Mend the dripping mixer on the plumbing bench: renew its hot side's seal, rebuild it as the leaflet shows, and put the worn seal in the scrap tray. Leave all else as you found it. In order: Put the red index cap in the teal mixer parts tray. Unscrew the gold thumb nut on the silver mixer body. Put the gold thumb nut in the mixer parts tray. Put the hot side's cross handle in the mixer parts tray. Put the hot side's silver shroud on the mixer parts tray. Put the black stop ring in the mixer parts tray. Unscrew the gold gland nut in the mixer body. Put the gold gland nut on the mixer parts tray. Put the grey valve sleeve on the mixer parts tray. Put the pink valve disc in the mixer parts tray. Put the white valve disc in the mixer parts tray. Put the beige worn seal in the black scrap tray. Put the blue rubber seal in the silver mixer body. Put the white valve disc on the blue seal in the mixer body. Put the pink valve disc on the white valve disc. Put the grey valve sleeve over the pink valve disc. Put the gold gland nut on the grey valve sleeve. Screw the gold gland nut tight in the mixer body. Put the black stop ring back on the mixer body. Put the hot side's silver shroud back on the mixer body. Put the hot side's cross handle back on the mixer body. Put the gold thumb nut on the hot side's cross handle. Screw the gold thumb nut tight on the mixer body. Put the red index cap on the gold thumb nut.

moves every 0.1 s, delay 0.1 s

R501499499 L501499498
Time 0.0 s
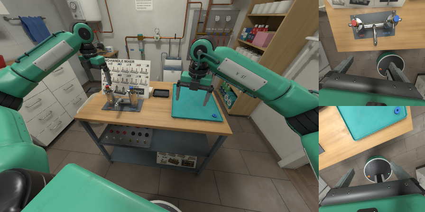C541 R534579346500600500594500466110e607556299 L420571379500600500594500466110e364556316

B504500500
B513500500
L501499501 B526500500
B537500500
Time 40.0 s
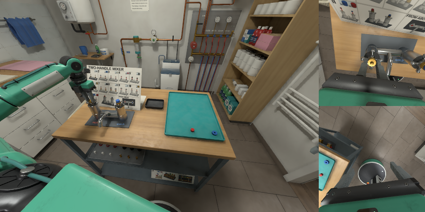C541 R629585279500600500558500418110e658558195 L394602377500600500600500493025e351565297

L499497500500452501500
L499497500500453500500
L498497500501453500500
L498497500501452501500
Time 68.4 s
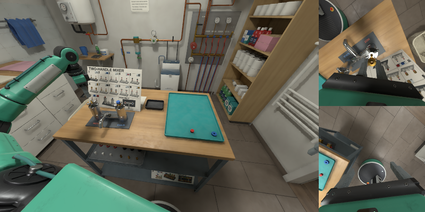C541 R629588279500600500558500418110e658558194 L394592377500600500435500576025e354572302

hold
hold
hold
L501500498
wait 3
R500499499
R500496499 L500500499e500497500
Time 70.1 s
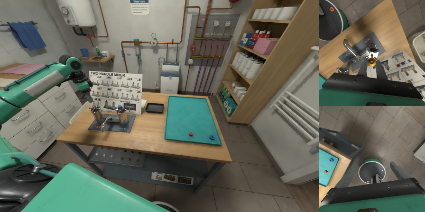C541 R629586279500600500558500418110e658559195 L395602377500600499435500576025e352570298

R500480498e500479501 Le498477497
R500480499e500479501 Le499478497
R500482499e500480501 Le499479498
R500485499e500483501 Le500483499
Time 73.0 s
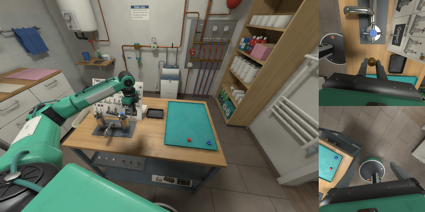C541 R629587279500600500558500418110e657558194 L460619371499600500528501596025e378586328

L548512494500517499500e534502523
L547512495501518500500
L547513494501518500500
L547514493500517499500
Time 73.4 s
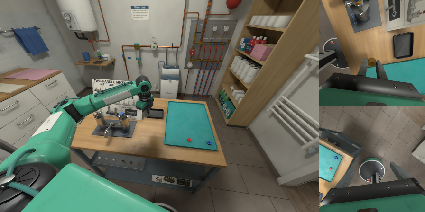C541 R629587279500600500558500418110e657558194 L480624369499600500552500586025e393589338

L547514494500517499500e540509515
L547514494500517500500
L547514495500517500500
L547514495500518499500
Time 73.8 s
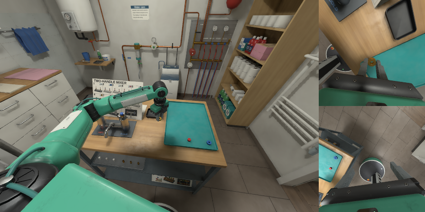C541 R629587279500600500558500418110e657558194 L501631367499600500572501570025e410593344

L547514495501518499500
L547513495501517499500
L547514495500517499500e545501505
L547514495500517499500
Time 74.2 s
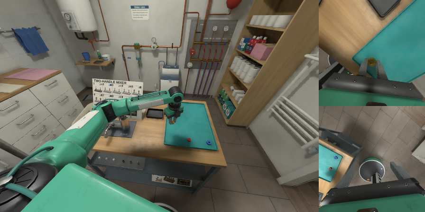C541 R629587279500600500558500418110e657558194 L522637365500600500587500549025e429596348

L546514495500518500500
L543516495501518500500
L539519496501517499500
L530525497500517499500
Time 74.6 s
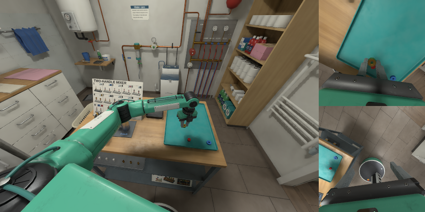C541 R629587279500600500558500418110e657558194 L541644363499600500597501524025e448596348

L519530498500517499500
L508529499500517499500
L502524499500516499500
L499517499500510500500e502503498
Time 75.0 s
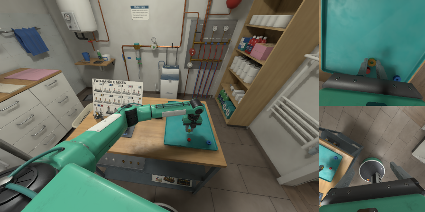C541 R629587279500600500558500418110e657558194 L549656363500600500600500499025e457600345

L498511499
L499504500
hold
hold
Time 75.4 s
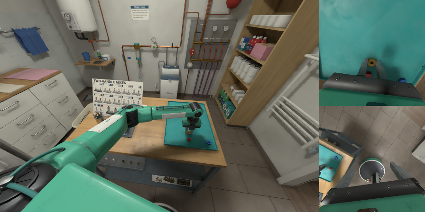C541 R629587279500600500558500418110e657558194 L549661363499600500600501493025e458601345

L498499499
hold
L499501499
L499502500
L499502500
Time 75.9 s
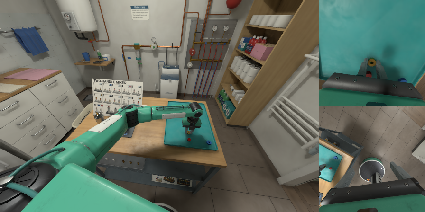C541 R629587279500600500558500418110e657558194 L549661363500600500600500493025e458602345

L499502499
L499501499
hold
hold
